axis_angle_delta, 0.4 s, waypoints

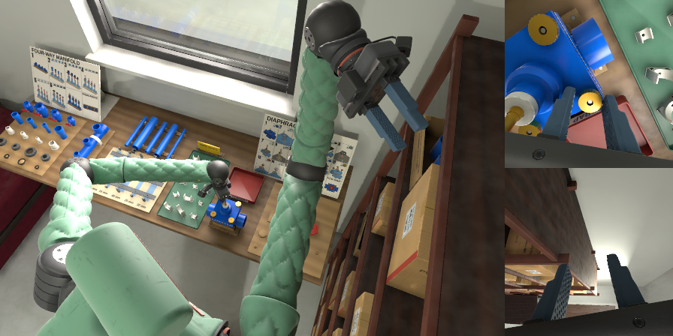R 423 -305 1091, -63 -76 -13, 4 -19 98, 40. L 654 186 114, 0 0 -100, 60 80 0, 31. Base. Camera 46 -250 1482, 49 23 -84, 44 -90 1

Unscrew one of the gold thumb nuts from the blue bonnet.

right position: 0.0 0.0 0.0
left position: 0.0 0.0 0.1; rotation: 0.00 0.00 -1.00 53.5
base: 0.0 0.0 0.0
